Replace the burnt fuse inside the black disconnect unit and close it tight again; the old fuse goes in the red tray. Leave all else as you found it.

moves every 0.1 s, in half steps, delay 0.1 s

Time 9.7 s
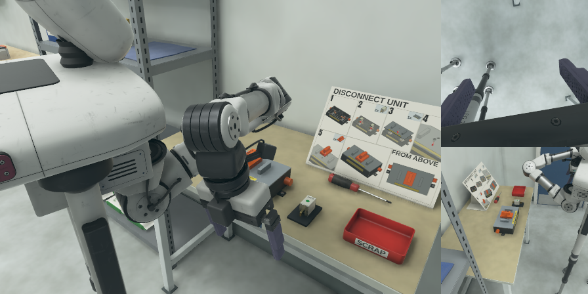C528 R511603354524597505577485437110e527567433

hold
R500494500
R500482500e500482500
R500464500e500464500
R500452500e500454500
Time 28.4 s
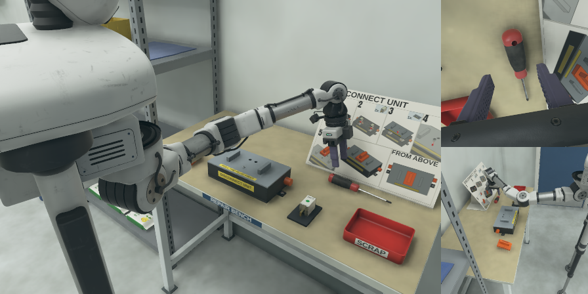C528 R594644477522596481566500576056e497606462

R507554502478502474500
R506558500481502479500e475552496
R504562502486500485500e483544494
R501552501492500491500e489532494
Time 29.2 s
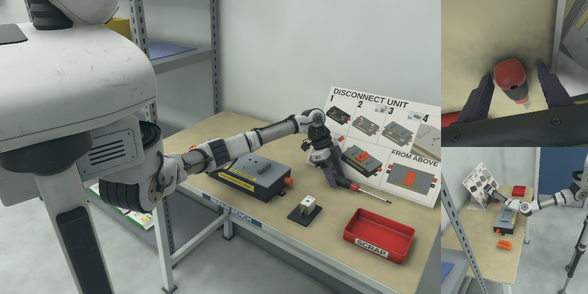C528 R596662477537587466567501575056e492620461

hold
hold
hold
R497500500
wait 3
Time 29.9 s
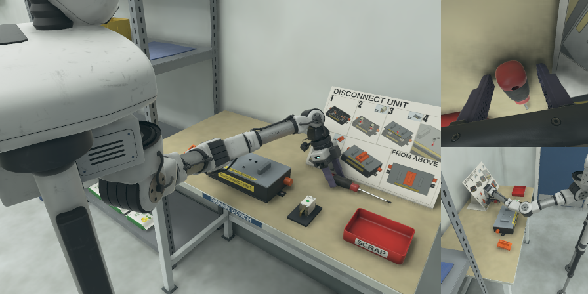C528 R595662477537587467566501575056e491620461

R500500500500500500460
R500500500500500500460
R500500500500500500460
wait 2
R500500500500500500460
hold
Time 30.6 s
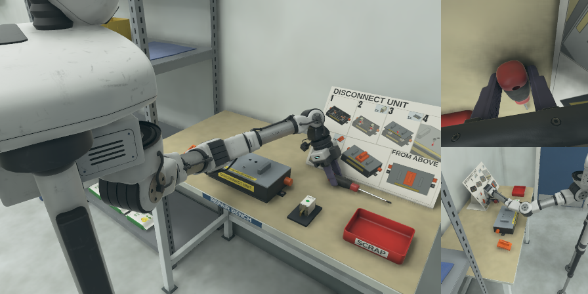C528 R595662477537587467566501575032e491620461

hold
R500496500
R500480500
R499460499499498499500
R489436500493488501500
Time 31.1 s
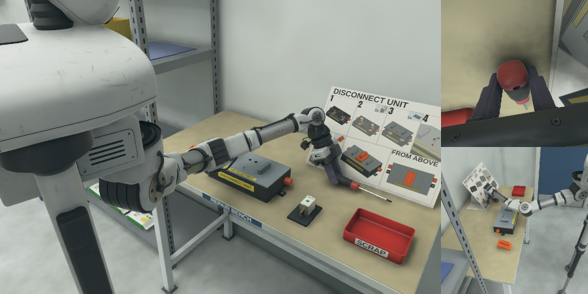C528 R595658477537587467566501575032e491619461

R474422502484476506500
R453418505473456512500e455488522
R435424506460438515500e434502523
R422430507453428519500
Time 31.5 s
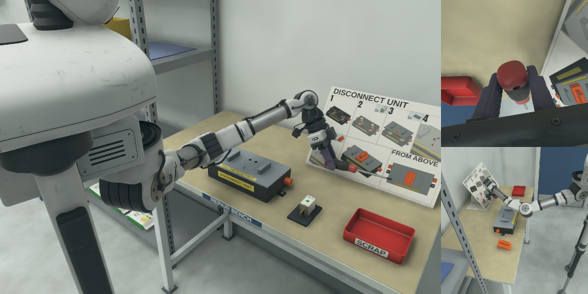C528 R588644478540584465545515588032e486617464

R419432507451426521500
R420434508450424522500
R420434508450424522500e428514507
R420436508447426522500e429510506
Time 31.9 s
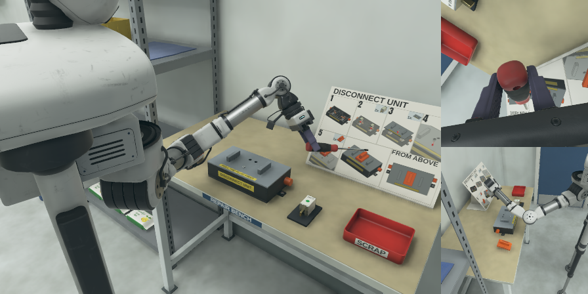C528 R570627480551577462482552583032e467621468

R419438510447428522500e432508503
R419442510444428522500e436508499
R420442508443430523500e438506498
R420444508441432522500e441506495
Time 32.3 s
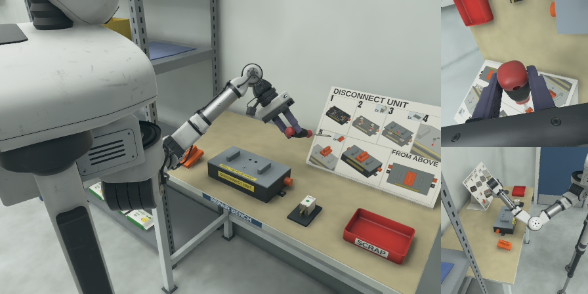C528 R553614482559572462438570536032e453622468

R420448508440434520500e441504495
R419450510437434520500
R422452510436436522500
R422452510434436520500
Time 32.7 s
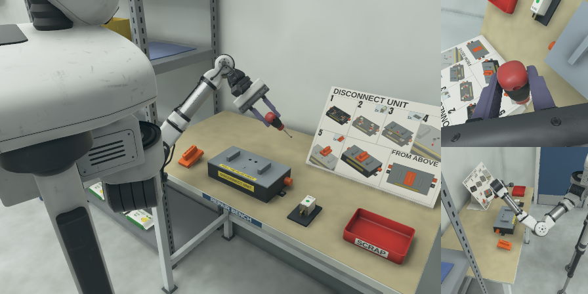C528 R536603484567565463426560471032e440623467

R422456510434438520500
R420456511433438519500
R423460511434440517500e434494482
R432480509443446515500
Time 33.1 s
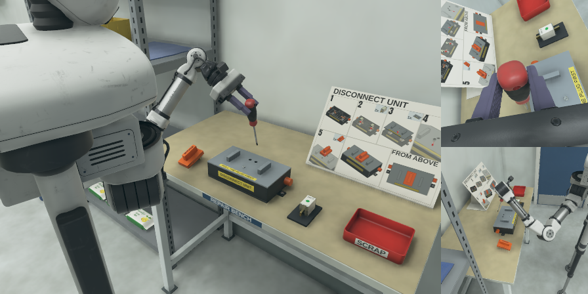C528 R520594486575557466446523419032e427623464

R445504508453456514500
R467524506471474507500
R487530504490490504500
R499522501
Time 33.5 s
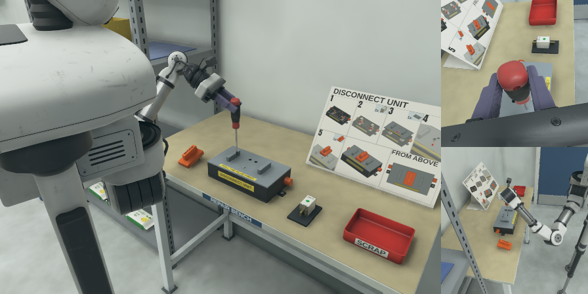C528 R512597487578555470464501407032e421626460

R500508500499500501500
hold
R500500500500500500500
R503500497501500499508
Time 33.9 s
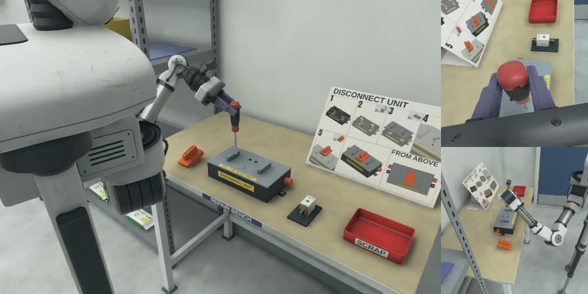C528 R512599488578555470464500407032e420628459

R510504488
R519508479500500500500
R525510474
R526510473
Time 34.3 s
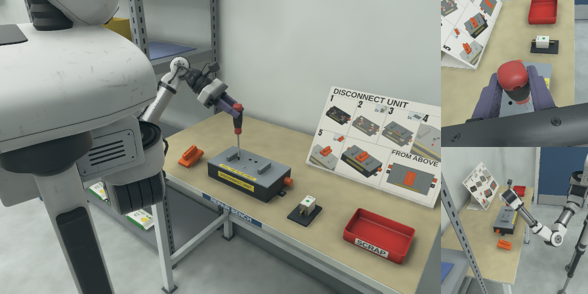C528 R515600484578555470464500407032e422630458

R518512481
R507512490500500500508
R501512499
R500512500
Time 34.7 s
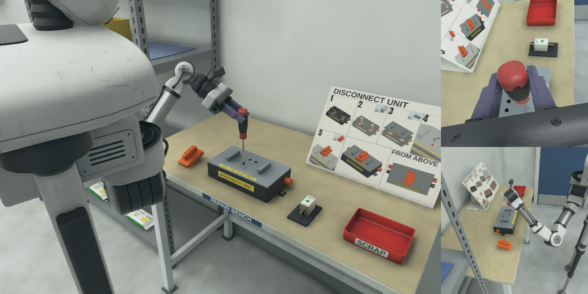C528 R518602481578555470464500407033e423632457

R500512500
R499510501
R500512500500500503500
R503512500501500507500
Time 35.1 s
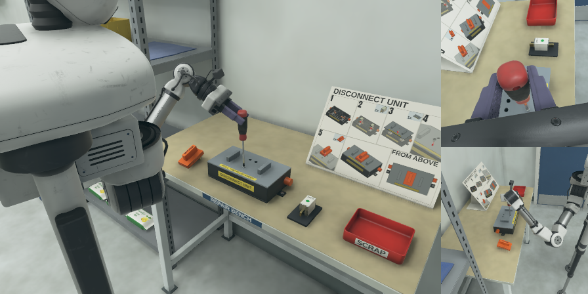C528 R517603481578554470464500407033e422634456

R503512500504500510508
R503512500505500514500
R500512500506500521500
R500512500509500530500e495448524
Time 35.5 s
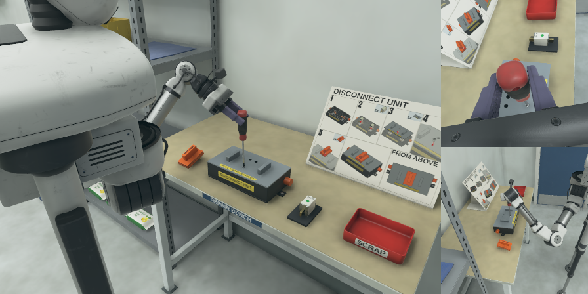C528 R517604481573562473465501406033e422629459

R500512500511500536500e490426528
R500510500514500542500e485400531
R500510500515500546500e481374529
R497510500517500547500e484358523
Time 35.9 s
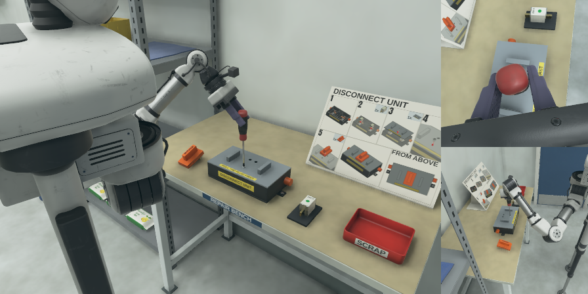C528 R517605481557580479464501407033e420617463

R496510501517500547500
R496508501515500546500
R499508501514500544500e513346499
R497508500514500542500e516338491
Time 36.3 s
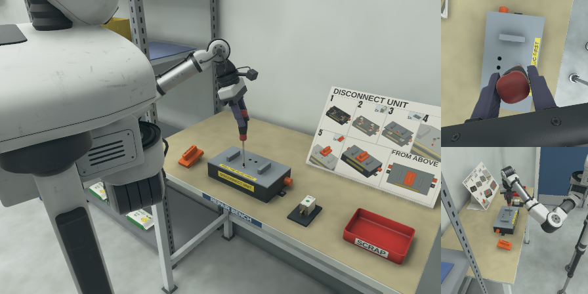C528 R517606482524597491464500407033e421583467

R493506501511498536500e526384490
R497506500510500529500e531424493
R499506501506500521508
R497504500505500514500
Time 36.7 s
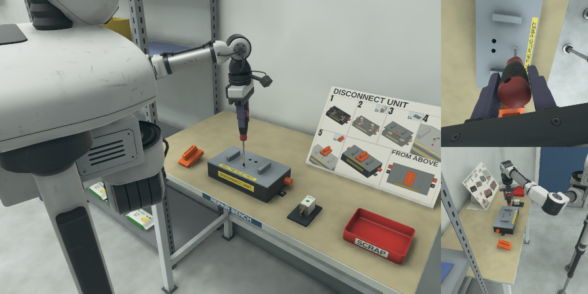C528 R515607482505600498464500407034e425566466

R499504501503500509500
hold
R500504500
hold
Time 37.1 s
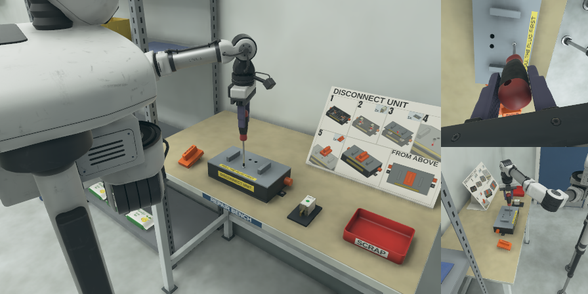C528 R515607482500600500464500407033e428563466

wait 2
R500508500499500501490
R499508499
R499496499
R500484500499508501500
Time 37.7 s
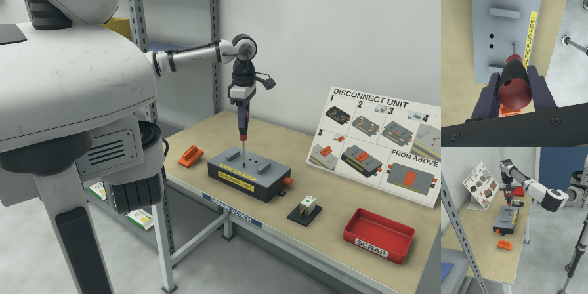C528 R515607482500600500464500407033e428563466

R499482501500550500500e504502502
R497490500501596499500e501520507
R499498499500618500500e501518507
R500500500500622500500e501502501
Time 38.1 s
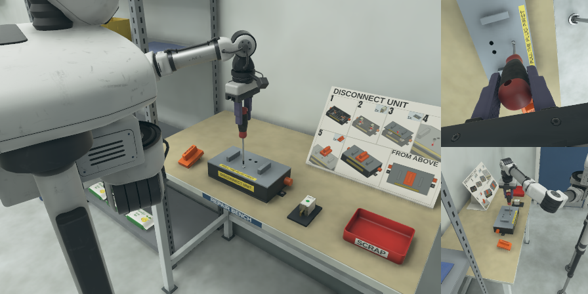C528 R515604482500600500426500433033e428564466

R500500500500622500500e501504501
R500500500500622500500e499496499
R501500501500622500500e501502501
R500498503501622499500e500492497
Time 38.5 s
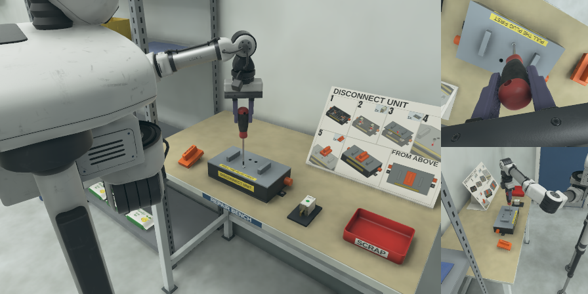C528 R515605482500600499401500515033e428565466

R500500500501622499500e499500499
R500498500503622500500e501504501
R500500500501624501500e501502501
R501500501500624500500e501502501
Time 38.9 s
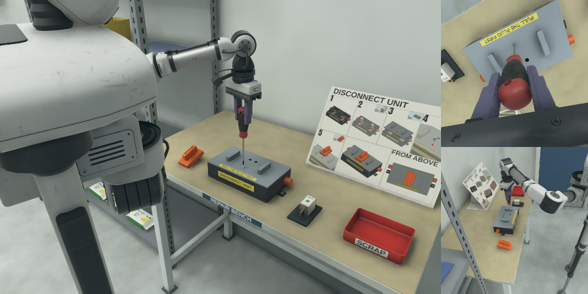C528 R515604482500600500460500592033e428565467

R501500501500622500500e500492497
R500500500501622499500e500500500
R500498500501622499500e499496499
R500500500500622500500e500498500
